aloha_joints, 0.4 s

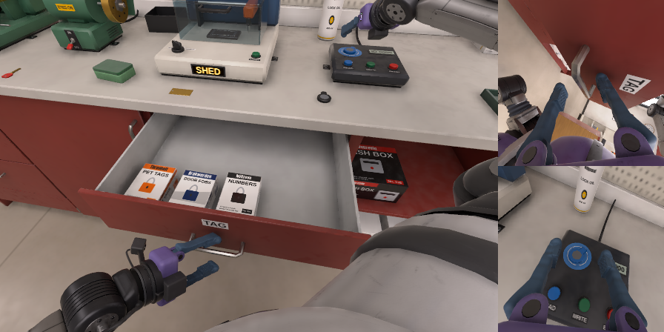R joints 52 92 -48 92 53 -50 -132, 525 -705 291, 69 -47 -55, -56 -83 0, 63. L joints 37 29 -79 115 -130 31 -78, 314 -93 39, 7 -88 -47, 40 -41 82, 50. Torso joints 155. Camera 105 -45 525, 56 -38 -74, -57 -82 0
[0.640, 0.509, -1.386, 2.010, -2.271, 0.547, -1.366, 0.50, 0.914, 1.603, -0.840, 1.606, 0.918, -0.868, -2.302, 0.63, 0.155]

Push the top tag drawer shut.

[0.633, 0.215, -1.279, 1.770, -2.554, 0.724, -1.199, 0.50, 1.041, 1.771, -0.900, 1.834, 0.992, -0.965, -2.248, 0.78, 0.156]
